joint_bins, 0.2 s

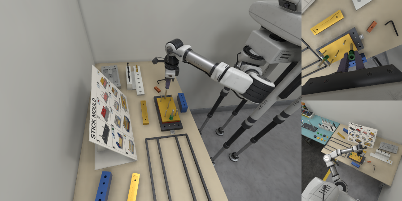R joints -57 108 81 109 70 93 -37, 695 0 1017, 0 0 -100, -27 -96 0, 19. Torso joints 614. Base. Camera 924 589 1564, -15 -65 -74, -98 17 5

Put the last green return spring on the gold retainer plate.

128 127 129 128 129 127 128 0 128 128 128 128
